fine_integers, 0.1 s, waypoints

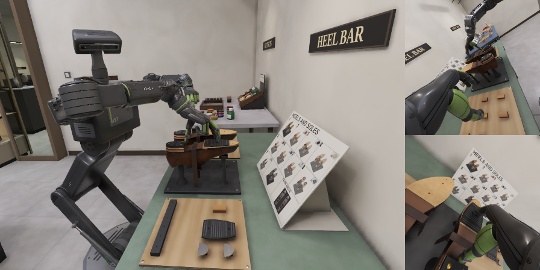R 508 -67 1001, 4 -1 -100, 97 23 3, 96, tips 15 -12 123, 24 106 124, 6 107 125, -10 40 66, -21 39 59. L 313 318 1032, 19 -29 -94, -51 79 -34, 67, tips 15 -6 124, 24 -88 126, 7 -87 126, -10 -41 66, -22 -39 59. Base. Camera 771 -802 1285, -31 89 -32, 95 32 -4
50844,-6655,100075,19272,24346,214,9600,1457,-1212,12263,2396,10565,12432,608,10679,12459,-954,3984,6579,-2139,3945,5917,31283,31769,103216,-8547,28742,-5058,6652,1515,-596,12432,2368,-8756,12567,685,-8740,12571,-967,-4075,6575,-2166,-3943,5909,0,0,0

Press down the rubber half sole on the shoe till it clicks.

51011,-6884,100916,19560,24441,-141,9600,1464,-1204,12266,2391,10583,12425,623,10583,12661,-959,4070,6504,-2089,3945,5852,31398,31725,103202,-8429,28855,-4906,6646,1523,-650,12434,2366,-8775,12567,683,-8757,12573,-968,-4077,6556,-2137,-3951,5852,-10,8,0
